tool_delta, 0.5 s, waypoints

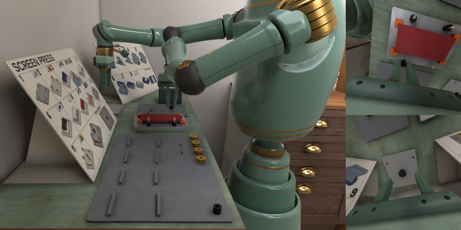R -264 223 1044, 0 100 0, -2 0 -100, 61. L 7 270 960, 0 100 0, -99 0 -11, 15. Base. Camera 334, 2 31 95, 100 -5 0

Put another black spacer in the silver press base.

R500500500 L500500510500500500497 B500500500
